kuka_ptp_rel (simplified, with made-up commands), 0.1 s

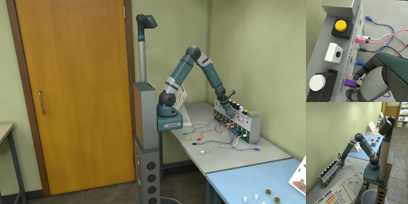R joints -3 27 121 7 122, 588 49 154, 60 54 -59, -10 -68 -72, 14, tips 15 26 124, 15 67 126, 6 43 73. Torso joints 716. Base. Camera -425 -1480 812, 24 92 -30, 96 -26 -3

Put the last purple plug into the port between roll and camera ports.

PTP_REL {A1 -0.07, A2 -0.06, A3 1.69, A4 -3.58, A5 2.88}
GRIP(14.1)
